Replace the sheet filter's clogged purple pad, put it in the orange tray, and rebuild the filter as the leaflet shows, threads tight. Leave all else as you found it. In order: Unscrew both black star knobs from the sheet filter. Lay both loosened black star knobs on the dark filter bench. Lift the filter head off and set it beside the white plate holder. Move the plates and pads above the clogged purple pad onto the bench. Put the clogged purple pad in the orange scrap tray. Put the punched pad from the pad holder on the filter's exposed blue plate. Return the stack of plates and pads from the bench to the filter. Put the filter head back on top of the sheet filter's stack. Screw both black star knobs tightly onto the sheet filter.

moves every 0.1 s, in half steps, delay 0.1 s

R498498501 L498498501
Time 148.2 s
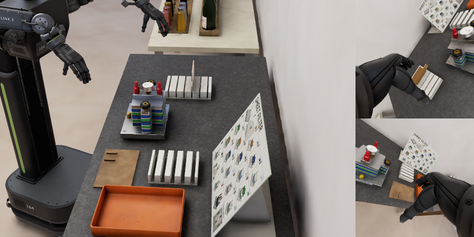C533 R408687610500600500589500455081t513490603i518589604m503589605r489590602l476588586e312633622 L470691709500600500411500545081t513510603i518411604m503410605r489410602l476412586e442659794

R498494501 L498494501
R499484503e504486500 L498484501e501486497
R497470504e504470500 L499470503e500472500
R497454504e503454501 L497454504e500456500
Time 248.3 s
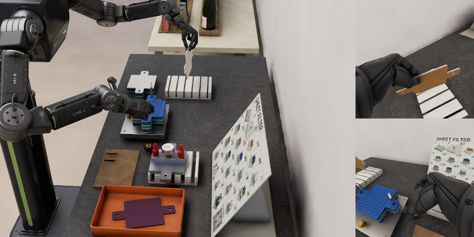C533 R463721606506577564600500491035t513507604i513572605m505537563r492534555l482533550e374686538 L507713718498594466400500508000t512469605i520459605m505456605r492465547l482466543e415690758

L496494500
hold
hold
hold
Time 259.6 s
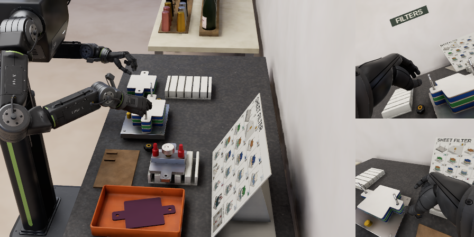C533 R461719609506576565600500491035t513507604i513572605m505537563r492534555l482533550e374687538 L448719680558568455423564496010t513472604i520449606m505449605r492466555l483467550e334707719

R486484534 L546488589507506548500e604520611
R485486562503500501500 L542492591505504545500e601504614
R482490592 L536498592505504540500e588488606
R482492619 L528506585506504533500
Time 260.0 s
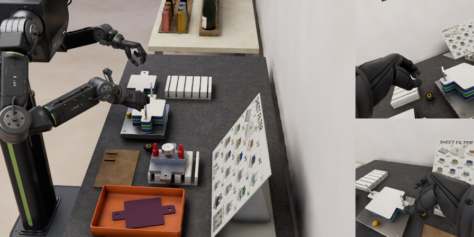C533 R459716615506575566600500491035t513507604i513572605m505537563r492534555l482533550e374690541 L455718695535582455409540502010t513472604i520449606m505449605r492466555l483467550e350711736

R483494633 L520510579505504527500
R483496639 L513512574503504523500
R484496641 L511512573502502521500
R484496641 L511512571503502519500
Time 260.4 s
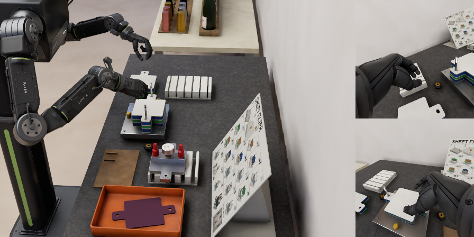C533 R456716636505575566600501491035t513507604i513572605m505537563r492534555l482533550e380705556 L459719708519588456403523505010t513472604i520449606m505449605r492466555l483467550e359706750

R484496641 L511514571503502519500
R484498641e535542626 L512514572503504519500
R483500639502500499500e530532624 L511516573501504520500
R486516635 L504526579497504520500
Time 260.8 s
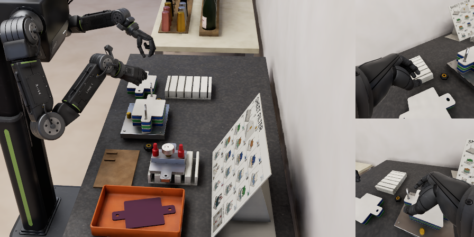C533 R454715660505575566600501491035t513507604i513572605m505537563r492534555l482533550e387715578 L461722721508590457401512507010t513472604i520449606m505449605r492466555l483467550e364700759

R486536626504500498500 L498538584489502517500
R487570606504500498500 L487558590478502514500
R488598582506498499500 L479572591469500509500e495510489
R491614561506498499500 L473582588465500507500
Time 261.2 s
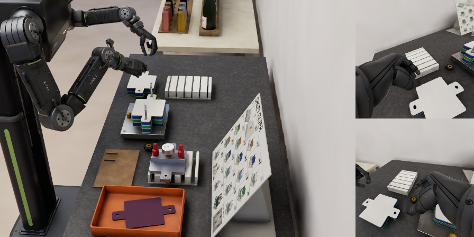C533 R453721682506574567600500491035t513507604i513572605m505537563r492534555l482533550e388719596 L461728735497587451400501509010t513472604i520449606m505449605r492466555l483467550e365696764

R494616546506500499500e473506523 L471580580463498503500
R494602532506500499500 L476568566470498502500
R496580522 L482554552476500501500
R495550512 L489532531487500500500
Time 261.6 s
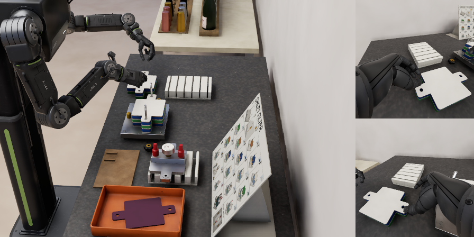C533 R452737691506572569600500492035t513507604i513572605m505537563r492534555l482533550e384720601 L458740747495576436400500508010t513472604i520449606m505449605r492466555l483467550e366700760

L493514513494500501500
hold
hold
hold
